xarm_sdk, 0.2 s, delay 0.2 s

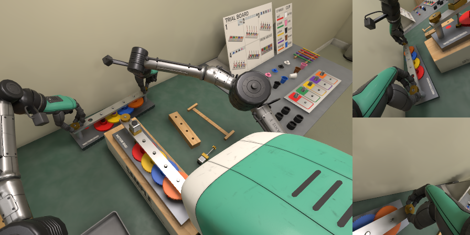R 736 -122 92, 1 0 -100, 71 -71 0, 16, tips 7 32 123, 25 61 125, 5 65 125, -10 43 56, -22 42 51. L 706 165 91, 0 0 -100, -26 97 0, 15, tips 25 -32 123, 25 -65 125, 4 -58 123, -10 -43 56, -22 -41 51. Base. Camera 201 189 621, 48 -46 -75, -62 -78 8
right.set_servo_cartesian([736.3, -122.3, 92.0, 180.0, -0.4, 45.0])
right.set_gripper_position(144)
right.move_thumb(6.9, 31.7, 123.3)
right.move_index(24.8, 60.9, 124.8)
right.move_middle(4.7, 65.1, 124.8)
right.move_ring(-10.2, 43.4, 55.8)
right.move_little(-21.9, 42.0, 50.8)
left.set_servo_cartesian([706.5, 164.9, 91.0, -179.9, -0.1, -165.0])
left.set_gripper_position(131)
left.move_thumb(24.7, -31.7, 123.3)
left.move_index(25.4, -64.9, 125.4)
left.move_middle(4.1, -58.1, 123.5)
left.move_ring(-9.9, -42.8, 55.7)
left.move_little(-21.7, -41.4, 50.9)
base.move(0.0, 0.0, 0.0)

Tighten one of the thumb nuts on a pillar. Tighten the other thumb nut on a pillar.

right.set_servo_cartesian([735.0, -125.5, 92.4, 180.0, -0.2, 44.4])
right.set_gripper_position(179)
right.move_thumb(6.2, 30.0, 123.4)
right.move_index(25.4, 63.0, 125.0)
right.move_middle(5.1, 67.9, 124.9)
right.move_ring(-10.3, 43.1, 55.7)
right.move_little(-21.5, 41.9, 51.0)
left.set_servo_cartesian([703.1, 162.9, 91.2, -179.9, -0.2, -165.9])
left.set_gripper_position(171)
left.move_thumb(24.7, -29.9, 123.4)
left.move_index(25.1, -67.5, 125.7)
left.move_middle(3.8, -60.8, 123.7)
left.move_ring(-9.9, -41.8, 55.8)
left.move_little(-21.3, -41.4, 51.0)
base.move(0.0, -0.1, -0.1)
